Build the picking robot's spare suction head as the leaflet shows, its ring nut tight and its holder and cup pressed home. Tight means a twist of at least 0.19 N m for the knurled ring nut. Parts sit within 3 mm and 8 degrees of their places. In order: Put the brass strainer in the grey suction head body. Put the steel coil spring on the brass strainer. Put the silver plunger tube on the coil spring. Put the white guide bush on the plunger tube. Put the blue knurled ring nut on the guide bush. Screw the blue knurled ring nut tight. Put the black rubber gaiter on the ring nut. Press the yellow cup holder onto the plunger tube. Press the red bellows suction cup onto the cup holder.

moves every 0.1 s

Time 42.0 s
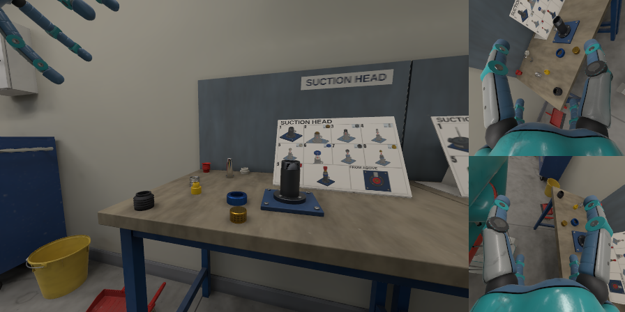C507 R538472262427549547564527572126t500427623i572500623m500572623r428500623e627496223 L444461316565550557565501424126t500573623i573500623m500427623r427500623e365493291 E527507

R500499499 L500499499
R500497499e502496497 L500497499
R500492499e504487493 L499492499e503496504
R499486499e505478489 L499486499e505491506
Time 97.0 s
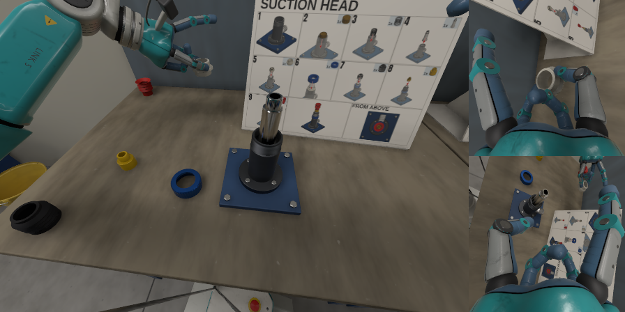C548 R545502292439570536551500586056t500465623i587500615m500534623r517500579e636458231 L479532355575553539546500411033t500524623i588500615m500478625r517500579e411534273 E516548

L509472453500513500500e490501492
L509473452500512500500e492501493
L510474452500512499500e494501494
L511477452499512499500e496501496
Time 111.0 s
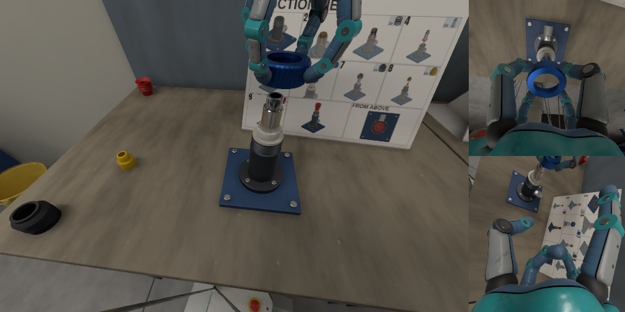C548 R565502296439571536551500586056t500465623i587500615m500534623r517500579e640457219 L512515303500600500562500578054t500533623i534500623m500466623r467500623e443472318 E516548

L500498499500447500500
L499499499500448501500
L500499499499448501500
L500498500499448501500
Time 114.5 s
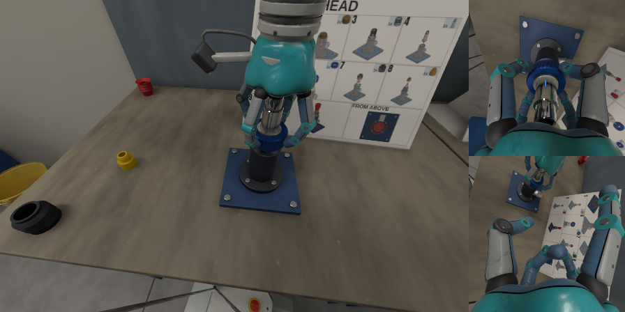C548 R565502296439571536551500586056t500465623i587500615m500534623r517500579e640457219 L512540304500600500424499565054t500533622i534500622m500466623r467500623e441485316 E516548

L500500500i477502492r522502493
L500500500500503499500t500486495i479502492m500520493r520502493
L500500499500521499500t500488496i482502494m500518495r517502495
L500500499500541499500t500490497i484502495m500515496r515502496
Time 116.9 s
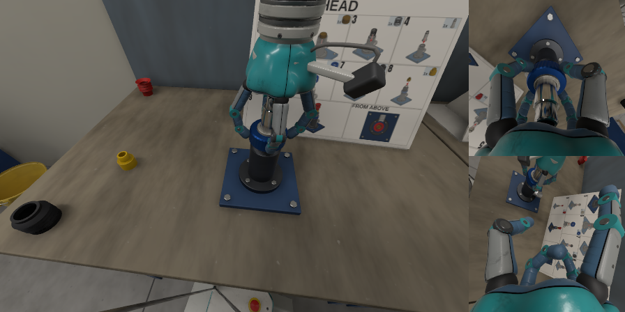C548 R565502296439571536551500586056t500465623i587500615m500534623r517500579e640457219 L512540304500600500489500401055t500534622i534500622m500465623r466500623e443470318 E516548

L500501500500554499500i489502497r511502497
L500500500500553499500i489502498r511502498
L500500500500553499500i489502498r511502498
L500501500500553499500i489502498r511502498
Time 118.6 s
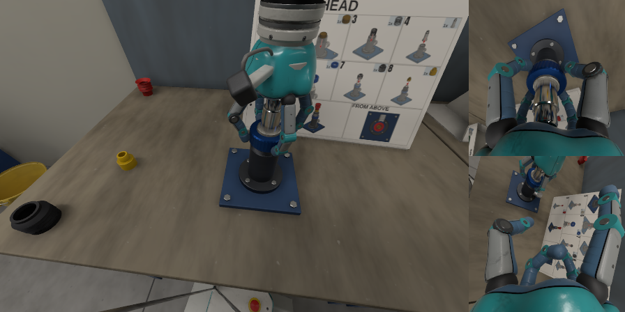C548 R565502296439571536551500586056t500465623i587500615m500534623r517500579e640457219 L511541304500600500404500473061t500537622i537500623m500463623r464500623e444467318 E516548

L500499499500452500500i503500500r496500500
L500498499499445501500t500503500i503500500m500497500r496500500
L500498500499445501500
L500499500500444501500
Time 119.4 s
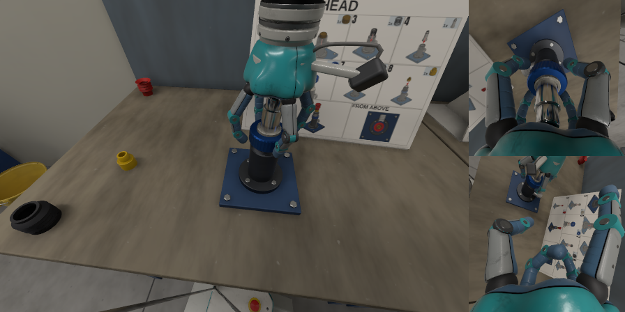C548 R565502296439571536551500586056t500465623i587500615m500534623r517500579e640457219 L512541304500600500532500405068t500541623i541500623m500459623r459500623e443471318 E516548

L500499499500444501500
L500499499500444501500
L500499499500444501500
L499498500500445500500
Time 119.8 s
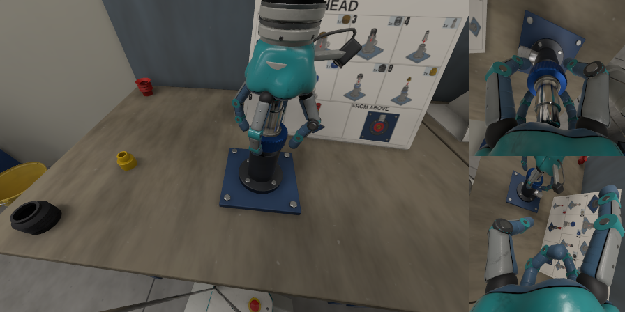C548 R565502296439571536551500586056t500465623i587500615m500534623r517500579e640457219 L512541304500600500592500460068t500541623i541500623m500459623r459500623e443474318 E516548

L499499499500445500500
L500499499500444501500
L500499499500444501500
L500499500500444501500
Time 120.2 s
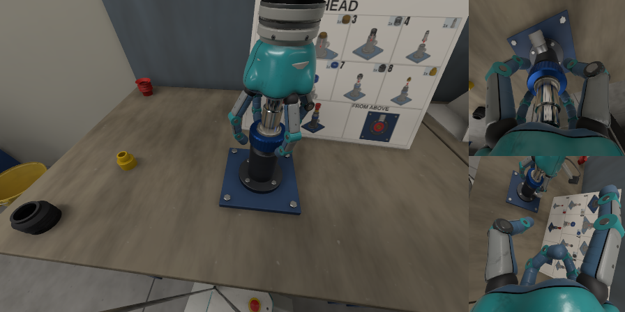C548 R565502296439570536551500586056t500465623i587500615m500534623r517500579e640457219 L511541304500600500592500540068t500541623i541500623m500459623r459500623e442477318 E516548

L500499499499444501500
L500498499500444501500
L500498499500444501500e499505499
L500499499500444500500
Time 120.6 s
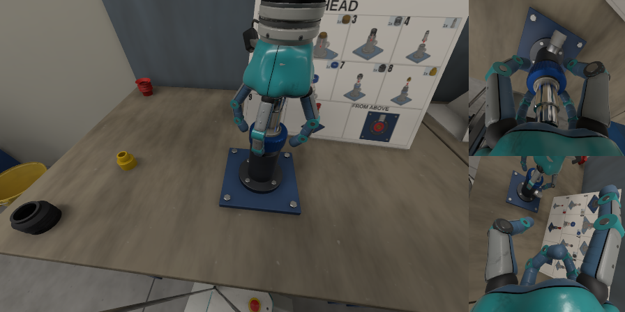C548 R565502296439571536551500586056t500465623i587500615m500534623r517500579e640457219 L512541304500600500533500594068t500541623i541500623m500459623r459500623e441480317 E516548

L500499500500444501500
L499499499500445501500
L500498499500445501500
L500498499500444501500
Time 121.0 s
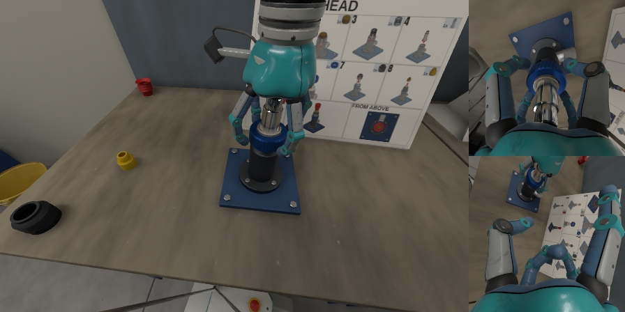C548 R565502296439571536551500586056t500465623i587500615m500534623r517500579e640457219 L512541304500600500453500588068t500541623i541500623m500459623r459500623e441484316 E516548

L500499500500448501500
L499499500500467500500
hold
L500499499500498500500
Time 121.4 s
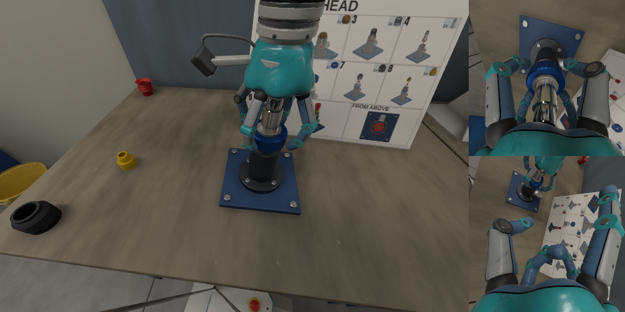C548 R565502296439571536551500586056t500465623i587500615m500534623r517500579e640457219 L511541304500600500423500563068t500541623i541500623m500459623r459500623e440487315 E516548

hold
Lt500496500i496500500m500504500r504500500
L500499499500501500500t500488500i489500500m500511500r511500500
L499499499500503500500t500496500i495500500m500506500r505500500
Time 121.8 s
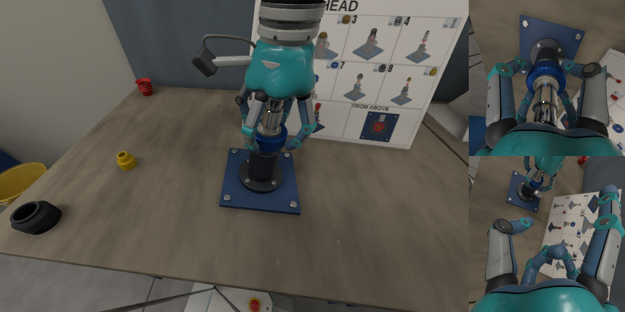C548 R565502296439571536551500586056t500465623i587500615m500534623r517500579e640457219 L512541304500600500423500564057t500535623i536500623m500464623r465500623e441487315 E516548

L500498499500508500500t500498500m500502500
L500498500500516499500t500497499i498500500m500502499r502500500
L500499500500532499500t500493498i493500498m500508498r508500498
L499499499501547499500t500489497i487500497m500513497r513500497
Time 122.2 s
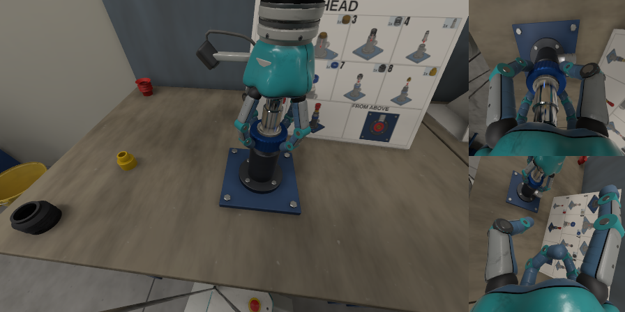C548 R565502296439571536551500586056t500465623i587500615m500534623r517500579e640457219 L512541304500600500450500587055t500534623i535500623m500465623r466500623e441485316 E516548

L500499499501555499500t500489497i485500496m500515496r514500496
L500499499500556500500i486500497r513500497
L499499499500556500500
L499499499501556499500
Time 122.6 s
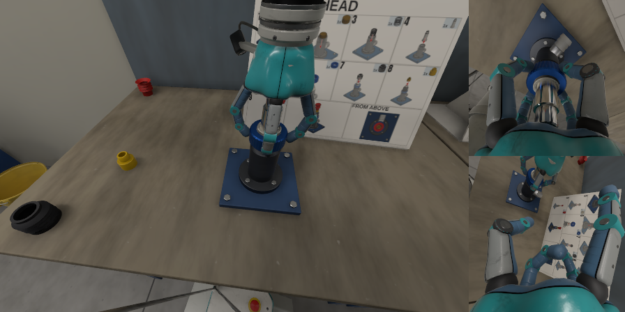C548 R565502296439570536551500586056t500465623i587500615m500534623r517500579e640457219 L512541304500600500529500596054t500533623i534500623m500466623r467500623e441481317 E516548

L499499500500556499500
L499499500500556499500
L499499500500556499500
L499499500501556499500
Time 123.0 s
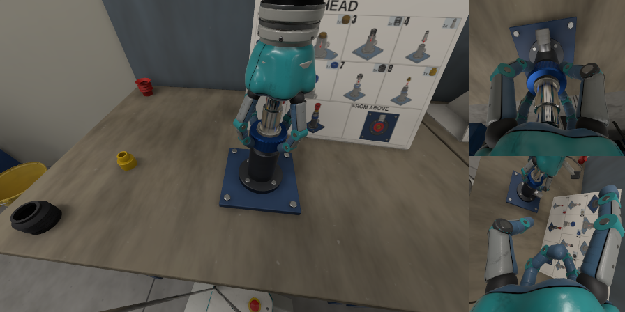C548 R565502296439570536551500586056t500465623i587500615m500534623r517500579e640457219 L512541304500600500590500543054t500533623i534500623m500466623r466500623e442477317 E516548

L499499500501555499500
L499499500500556499500
L500499500500556499500
L500499500500556499500
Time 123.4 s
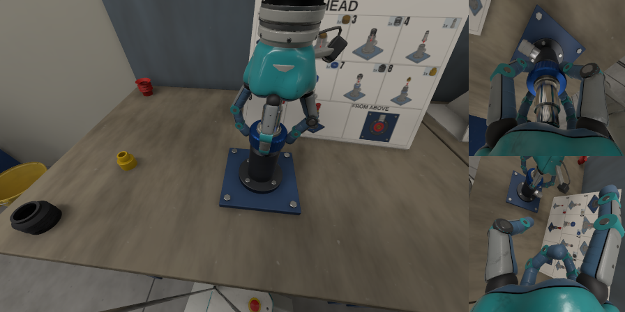C548 R565502296439571536551500586056t500465623i587500615m500534623r517500579e640457219 L512541304500600500593500463054t500533623i534500623m500466622r467500623e443474318 E516548

L500499500500556499500
L500499500500556499500
L500499500500556499500
L500499500500556499500
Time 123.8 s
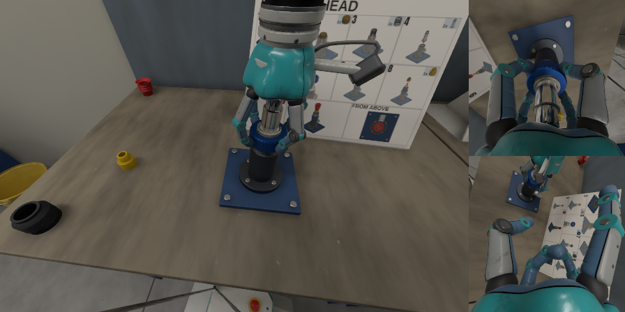C548 R565502296439571536551500586056t500465623i587500615m500534623r517500579e640457219 L512541304499600500536501407054t500533623i534500623m500466622r467500623e443472318 E516548

L500499500500555499500
L500499500500555499500
L500499500499556499500
L500499500499556499500
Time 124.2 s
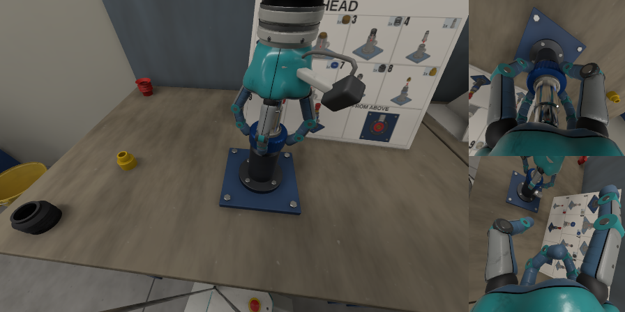C548 R565502296439571536551500586056t500465623i587500615m500534623r517500579e640457219 L511541304500600500456500410054t500534623i534500623m500466622r467500623e444470318 E516548

L500499500500556499500
L500499499500556499500
L500499499500556499500
L500499499500552499500
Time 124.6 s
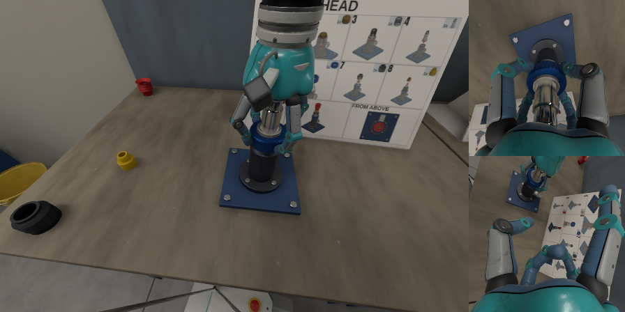C548 R565502296439571536551500586056t500465623i587500615m500534623r517500579e640457219 L511541304500600500404500471054t500533623i534500623m500466622r467500623e444468318 E516548

L500499499500533500500
L500499499500513500500
hold
Li486499496m500513497r513499496
Lt500493498i490499497m500510498r510499497
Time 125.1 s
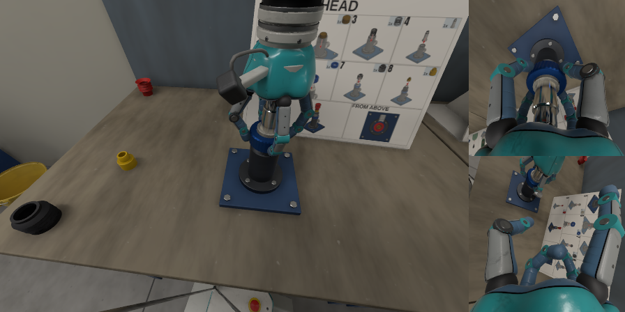C548 R565502296439571536551500586056t500465623i587500615m500534623r517500579e640457219 L512541304500600500400500490054t500533623i534500623m500466623r467500623e444467318 E516548

L500499499500499500500t500497499i496500499m500503499r503500499
L500499499500497500500t500501500i501500500m500499500r499500500
L500499499500491500500t500502500i502500500m500498500r498500500
L500499499499483501500t500503500i503500500m500497500r497500500
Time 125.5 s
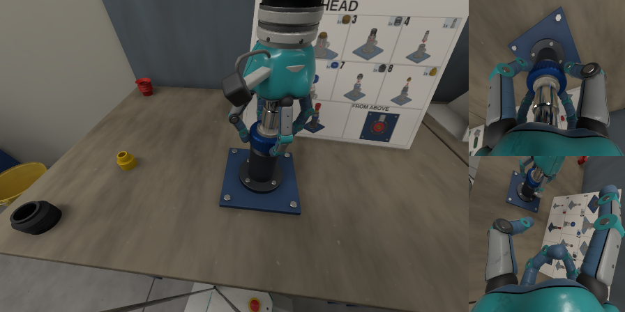C548 R565502296439571536551500586056t500465623i587500615m500534623r517500579e640457219 L512541304500600500402500481058t500536623i536500623m500464623r465500623e444467318 E516548

L500499499499468501500t500504500i504500500m500496500r496500500
L500499499500453501500t500505500i505500500m500495500r494500500
L499499499500446501500
L500499500500445501500
